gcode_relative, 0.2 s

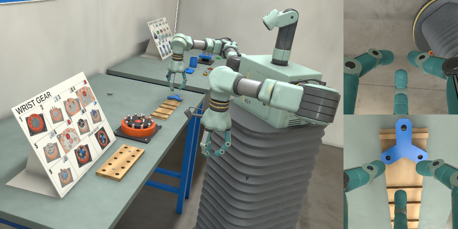R 140 -579 82, 0 1 -100, -23 97 1, 44, tips 0 -30 147, 26 15 147, -26 15 147. L 409 165 141, 0 0 -100, -16 -99 0, 21, tips 0 18 146, 16 -9 147, -16 -9 147. Base. Camera 1030 954 676, -46 -80 -39, -88 46 11

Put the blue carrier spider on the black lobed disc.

T1 G91 G1 X-6.6 Y-6.6 Z-8.0 A-0.3 B-0.2 C0.8 S44.5
T2 G91 G1 X0.0 Y0.0 Z0.0 A0.0 B0.0 C0.0 S20.9
